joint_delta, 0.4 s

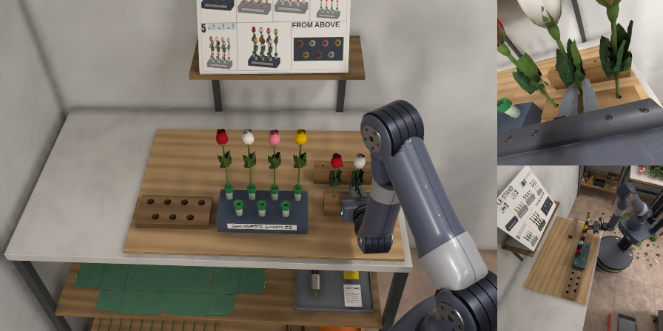R joints 11 57 120 27 -70 -1, 498 -185 906, 75 -59 -29, -62 -79 0, 11. Torso joints 529. Base. Camera -80 624 2014, 55 -42 -72, -65 -76 -5

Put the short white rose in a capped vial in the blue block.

R500501500500499500512 B500500500
